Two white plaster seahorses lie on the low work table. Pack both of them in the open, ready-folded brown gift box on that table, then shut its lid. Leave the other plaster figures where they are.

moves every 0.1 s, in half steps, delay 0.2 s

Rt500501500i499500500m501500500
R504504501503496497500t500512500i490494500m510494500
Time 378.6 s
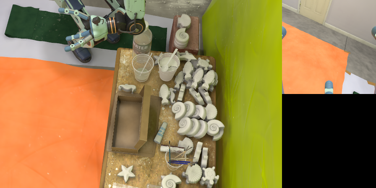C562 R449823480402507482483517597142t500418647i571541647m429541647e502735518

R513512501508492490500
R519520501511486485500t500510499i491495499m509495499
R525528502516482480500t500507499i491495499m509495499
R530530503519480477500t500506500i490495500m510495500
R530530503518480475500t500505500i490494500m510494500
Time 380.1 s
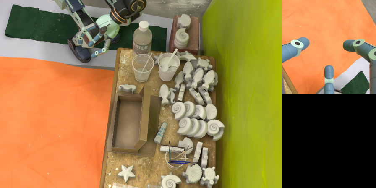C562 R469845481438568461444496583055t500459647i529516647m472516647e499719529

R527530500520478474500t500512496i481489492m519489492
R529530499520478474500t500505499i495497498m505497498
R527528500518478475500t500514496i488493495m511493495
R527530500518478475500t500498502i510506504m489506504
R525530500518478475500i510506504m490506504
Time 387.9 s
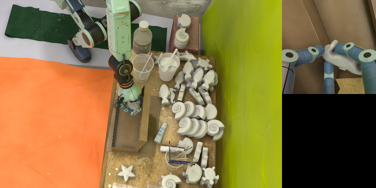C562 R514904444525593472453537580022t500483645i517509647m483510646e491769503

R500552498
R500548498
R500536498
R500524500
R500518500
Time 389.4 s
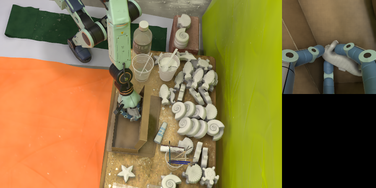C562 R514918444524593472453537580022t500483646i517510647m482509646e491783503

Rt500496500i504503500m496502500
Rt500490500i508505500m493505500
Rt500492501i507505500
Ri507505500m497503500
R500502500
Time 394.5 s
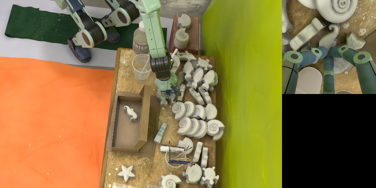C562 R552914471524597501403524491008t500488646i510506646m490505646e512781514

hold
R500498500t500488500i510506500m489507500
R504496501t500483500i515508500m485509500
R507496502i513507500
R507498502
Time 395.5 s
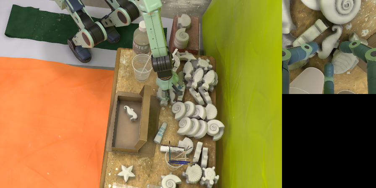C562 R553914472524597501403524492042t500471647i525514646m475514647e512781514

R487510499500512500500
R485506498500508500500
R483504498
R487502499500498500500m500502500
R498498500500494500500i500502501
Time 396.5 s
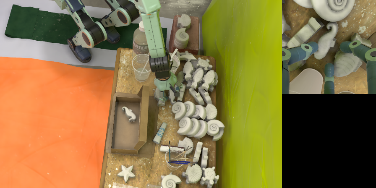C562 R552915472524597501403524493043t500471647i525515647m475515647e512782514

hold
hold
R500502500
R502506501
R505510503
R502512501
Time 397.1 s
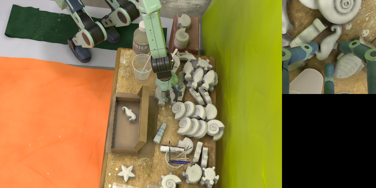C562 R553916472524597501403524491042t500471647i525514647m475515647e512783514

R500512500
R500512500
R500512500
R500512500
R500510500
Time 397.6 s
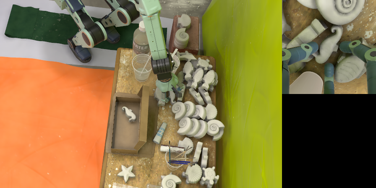C562 R553919472524597501403524491042t500471647i525514647m475515647e512786514

Ri501502500
Ri501503500
hold
hold
hold
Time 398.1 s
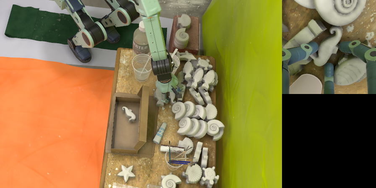C562 R553920472524597501403524491042t500471647i525514647m475514646e512788515

Rm499501500
Rt500503500i497498500m502499500
Rt500505500i496497500m504498500
Rt500501500
Rt500499500i500499500m504498500
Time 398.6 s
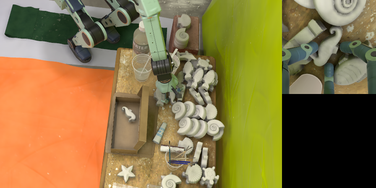C562 R553920472524597501403524491040t500472647i524514647m476514646e512788515

Rm504498500
Rm504498500
Rm504497500
Rt500503499i497498499m502499499
Rt500508497i490495496m507495496
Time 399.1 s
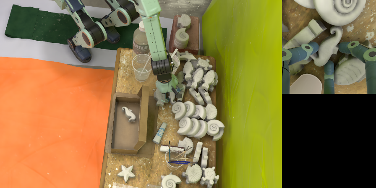C562 R553920472524597501403524491035t500472647i523513647m482511647e512788515

Rt500513495i484491493m513492493
R498500500t500514495i485491493m514491492
Rt500515495i489489494m509492495
Ri490488494m506493496
Rt500514495i491487494m505493497
hold
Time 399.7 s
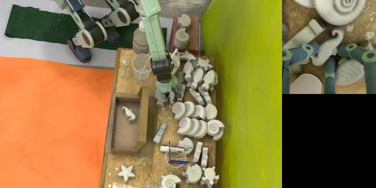C562 R553920472524597501403524491026t500473646i517513645m488509644e512788515

hold
Ri492486494m504492497
hold
hold
R498492499i492485494m503493497
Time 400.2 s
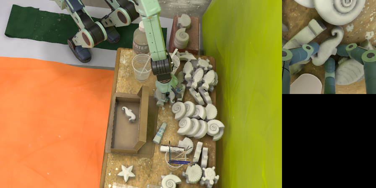C562 R553920472524597501403524491026t500473647i518513645m489509644e512788514

R495478495500500498500
R484456496499500494500
R473434499500500490500t500515494i492485494m501493498
R468416496499502488500
R466406486499502486500
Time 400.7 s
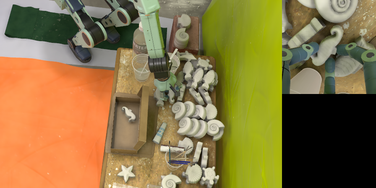C562 R550911472528596500404528491026t500473647i518512645m489509644e510777512

R466404471501502487500
R469406458501504489500i493485494m500492499
R465414449500504492500
R455420445499504494500
R438434448499504496500
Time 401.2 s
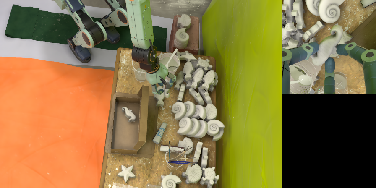C562 R541886463538592498408538494026t500472647i518511646m489508644e501755510

R422446451500506498500m498492498
R408464455500508500500
R405482460499508502500
R405508460499510502500
R411530456497512505500
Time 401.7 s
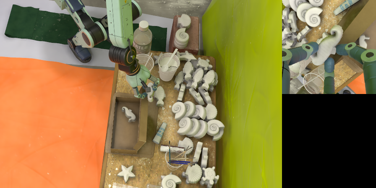C562 R520873450539592494408539499026t500472647i518511646m488508644e488747507

R423552449498512507500
R446568448496512509500
R473582443497514513500
R500584440496512516500
R517578451496510516500
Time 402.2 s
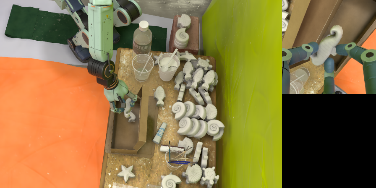C562 R502888436532594489406533509026t500472647i518511645m488507644e480763501

R520564466496510516500t501517493i493487494m498493499
R516540482495506512500
hold
R504502499
hold
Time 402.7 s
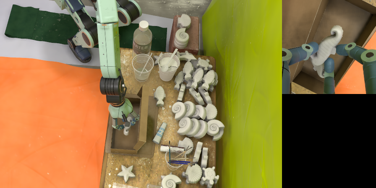C562 R505902428521597485404523514026t500472647i518511645m488508644e483781501

hold
hold
R498514500
R494532501502502501500
R494548501
R496552501
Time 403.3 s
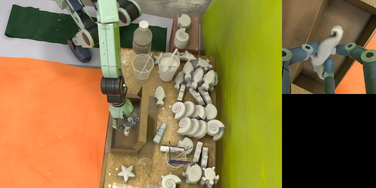C562 R505904429520597485404523514026t500472647i518511645m488508644e483785501

R500546500
R500536500
R500526500
R500518500
R501508498
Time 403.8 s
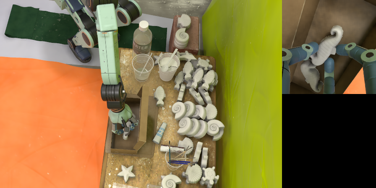C562 R504916429520597486404522515026t500472647i518511645m488508644e481798503

hold
R500502500
hold
Rt500513495i494490496m500496500
Rt500504499i498496499m500498500
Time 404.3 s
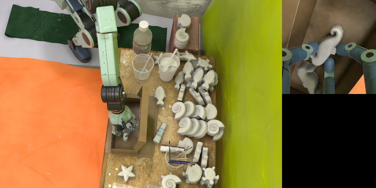C562 R504917429520597485404522515026t500472647i518511645m488507644e481800503

Rt500499500i501500500m499501500
Rt500497500i503501500m497502500
Rt500496500i504502500m495503500
hold
Rt500500499i504502500m492504501
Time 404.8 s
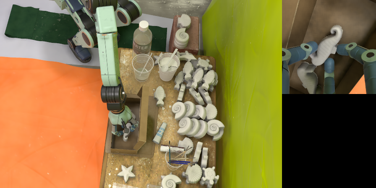C562 R504918429520597485404522515031t500469647i520512646m486509644e481800503

Rt500502500i504502501m491504502
Rt500502500m492504502
R500498500i503501500
Ri502500500
R500498500
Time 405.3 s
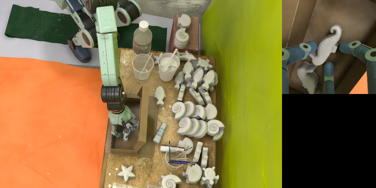C562 R504918429520597485404522515043t500469647i525515647m476514646e481800503

R500496500m499501500
R498480500499500502500
R496458501497500505500
R495426503489502507500
R492404508484506510500
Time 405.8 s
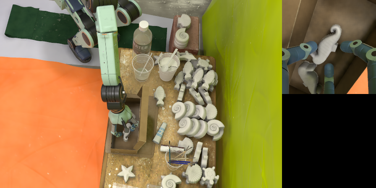C562 R504914429519597484403521515045t500469647i526515646m474515646e482792502

R497394511485506508500
R506390509489504505500
R524396506494502500500
R545404505499500496500
R567424504500498494500
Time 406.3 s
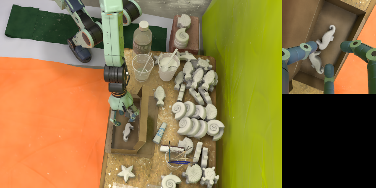C562 R504888430513595472403518516045t500469647i526515646m474515646e488759504

R585444504500496490500
R597476503499496488500
R601506502497498488500
R591540502494498493500
R577564504492498494500
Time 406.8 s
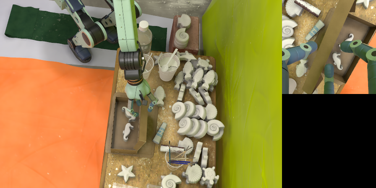C562 R525874431521593471404526514045t500469647i526515646m474515646e496754508

R552566503493498496500
R530556503493500498500
R512530499496500499500
hold
R500500498
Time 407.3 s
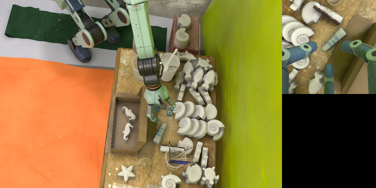C562 R540888432525591466405530511045t500469647i526515646m474515646e502767508

hold
hold
hold
R486500501
R472500503
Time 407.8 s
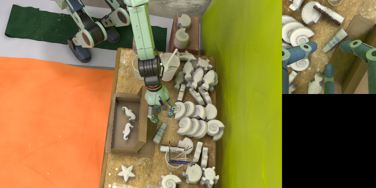C562 R540888431525591466405530511045t500469647i526515646m474515646e502768508

R457498502
R447496503
R435494504
R433492504
R431496503
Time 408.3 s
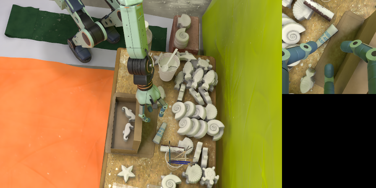C562 R528887432525591466405530511045t500469647i526515646m474515646e497762506

R431504503
R431514505
R435524504
R443534504
R451540504
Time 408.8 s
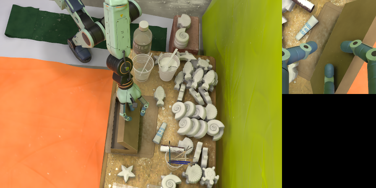C562 R510889433525591466405530511045t500469647i526515646m474515646e488760503

R461542501
R471540501
R482538500
R488532501
R494524500
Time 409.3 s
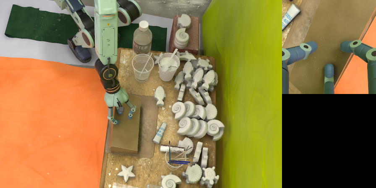C562 R500900434525591466405530511045t500469647i526515646m474515646e483769501

R496516499
R498510500
R500508500
R500506500
R500504500
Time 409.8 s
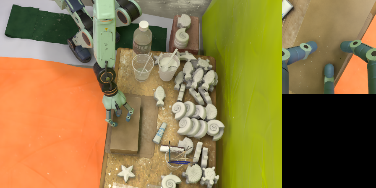C562 R499904434525591466405530511045t500469647i526515646m474515646e482773500

Rm499500501
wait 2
R500484500t500488500i510506500m486508501
R498464500t500476500i521512500m472516500
R494438508t500467500i529517500m467519499
R488420517t500464500i532519500m469518499
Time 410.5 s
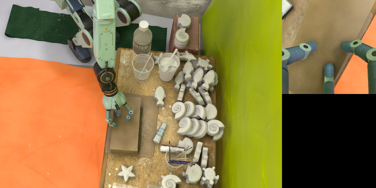C562 R499902434525591466405530511058t500462647i531518647m468519647e482769500

R483410523t500472499i526515499m478513499
R482408525t500484499
R483420525i506504499
R486438520
R492468510
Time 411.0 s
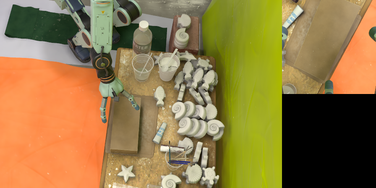C562 R496880438525590465405530511142t500418647i570540647m429541646e481746505

R497490505
hold
hold
hold
hold
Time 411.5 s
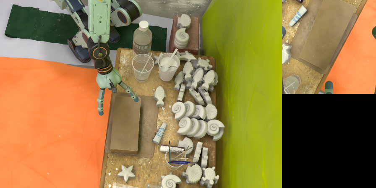C562 R494874441525591466405530511142t500417647i571541646m429541646e480742506

hold
hold
hold
hold
hold
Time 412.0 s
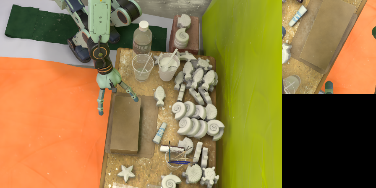C562 R494874441525591466405530511142t500417647i571541646m429541646e480742506

hold
hold
hold
hold
hold
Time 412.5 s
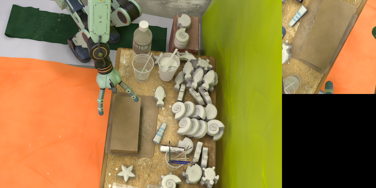C562 R494874441525591466405530511142t500417647i571541646m429541646e480742506

done
